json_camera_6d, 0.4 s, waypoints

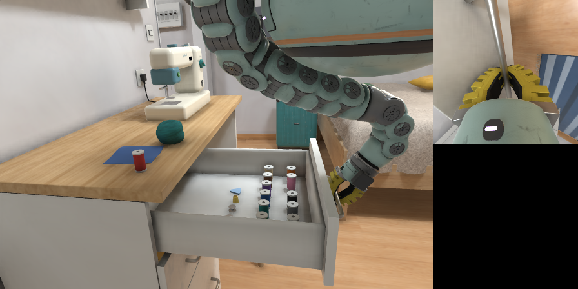R 296 133 717, -51 76 40, 83 55 0, 1. Camera 1002, -7 -94 -33
{"arm": {"position": [0.296, 0.133, 0.717], "rotation": [0.220, -0.339, 0.915, 0.833, 0.553, 0.005], "gripper": 0.001}}

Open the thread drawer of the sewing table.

{"arm": {"position": [0.298, 0.132, 0.717], "rotation": [0.221, -0.337, 0.915, 0.837, 0.546, -0.001], "gripper": 0.000}}
